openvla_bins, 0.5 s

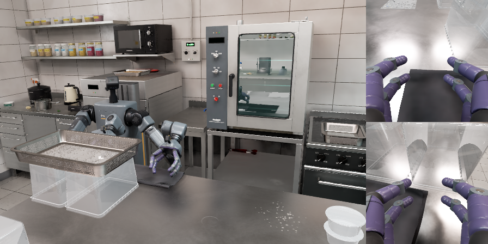R -464 194 1633, -14 74 -66, -98 -3 18, 63, tips 22 -41 176, 22 41 176, -22 41 176, -22 -41 176. L -104 239 1466, -32 74 -59, -91 -8 40, 84, tips 22 52 176, 22 -51 176, -22 -49 176, -22 48 176. Camera 705, -3 -96 -27

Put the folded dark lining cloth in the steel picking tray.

150 142 108 125 129 129 107 128 128 128 128 128 128 128 128 128 128 128 128 148 134 116 120 127 131 118 128 126 128 128 131 128 128 132 128 128 124 128
